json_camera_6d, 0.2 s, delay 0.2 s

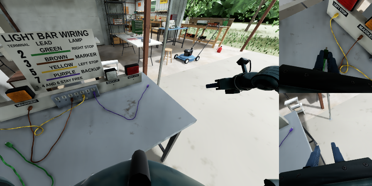R 391 -38 506, -10 4 99, 99 -9 10, 34. L -592 172 353, -57 40 71, 44 -58 68, 12. Base. Head 0 40. Camera 472, 0 -77 -64
{"right": {"position": [0.391, -0.038, 0.506], "rotation": [-0.097, -0.995, 0.028, 0.990, -0.094, 0.105], "gripper": 0.034}, "left": {"position": [-0.592, 0.172, 0.353], "rotation": [-0.690, -0.708, -0.150, 0.445, -0.578, 0.684], "gripper": 0.012}, "base": [0.000, 0.000, 0.000], "head": [-0.001, 0.697]}

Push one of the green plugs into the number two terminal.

{"right": {"position": [0.390, -0.039, 0.506], "rotation": [-0.098, -0.995, 0.028, 0.990, -0.094, 0.105], "gripper": 0.034}, "left": {"position": [-0.525, 0.099, 0.393], "rotation": [-0.568, -0.823, -0.013, 0.674, -0.474, 0.566], "gripper": 0.000}, "base": [0.000, 0.000, 0.000], "head": [0.000, 0.697]}
